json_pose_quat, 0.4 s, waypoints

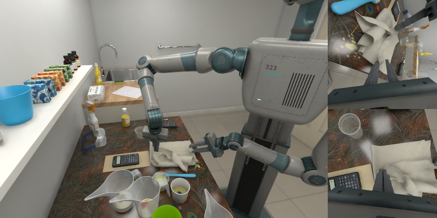R 258 -499 852, -22 -14 -97, -40 91 -5, 2. L 120 -334 837, 0 -83 -56, 1 -56 83, 24. Camera 862 -38 1508, -73 -50 -46, -56 83 0
{"right": {"position": [0.258, -0.499, 0.852], "rotation": [0.122, 0.201, -0.971, 0.049], "gripper": 0.002}, "left": {"position": [0.120, -0.334, 0.837], "rotation": [0.469, 0.883, 0.002, -0.003], "gripper": 0.024}}

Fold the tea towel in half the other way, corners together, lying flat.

{"right": {"position": [0.258, -0.499, 0.851], "gripper": 0.000}, "left": {"position": [0.109, -0.363, 0.838], "rotation": [0.498, 0.867, 0.001, -0.003]}}
